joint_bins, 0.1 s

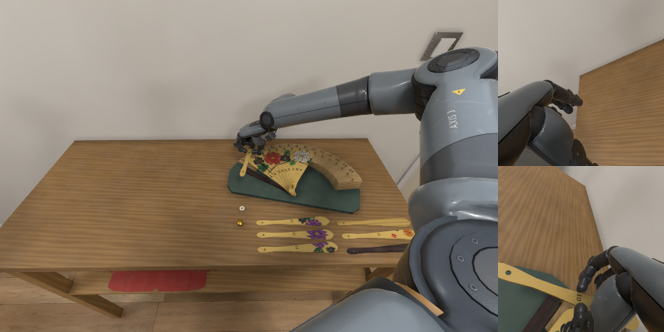R joints 85 73 -106 94 110 -24 -11, 639 -277 91, -2 1 -100, 79 61 -1, 5, tips 17 30 107, 25 60 108, 6 44 68, -13 41 60. L joints 26 61 7 128 61 -103 37, 516 319 345, 0 0 -100, -100 0 0, 96, tips 17 13 122, 29 -106 123, 6 -107 125, -18 -107 121. Torso joints 675. Base. Head -25 46. Camera 123 -34 611, 63 -29 -72, -42 -91 0

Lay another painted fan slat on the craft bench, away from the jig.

126 118 132 118 134 125 121 10 128 128 128 128 128 128 128 128 128 128 128 128 128 128 128 128 128 128 128 255 128 128 128 128 128 128 128 128 128 128 128 128 128 128 128 128 128 128
